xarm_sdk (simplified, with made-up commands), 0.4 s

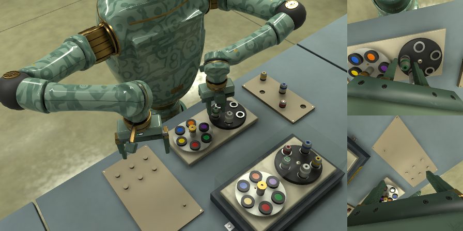R 431 -299 1042, 0 0 -100, -49 -87 0, 108. L 353 26 920, 0 0 -100, 39 92 0, 39. Camera 936 -494 1764, -58 34 -74, 58 81 -8
right.set_servo_cartesian([431.2, -298.6, 1042.3, 180.0, 0.0, -29.6])
right.set_gripper_position(834)
left.set_servo_cartesian([352.8, 26.4, 920.0, -179.9, -0.2, 156.8])
left.set_gripper_position(301)

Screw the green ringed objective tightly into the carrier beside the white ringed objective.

right.set_servo_cartesian([431.0, -298.6, 1042.4, 180.0, 0.0, -29.6])
left.set_servo_cartesian([353.0, 26.1, 921.0, -180.0, -0.2, 185.4])
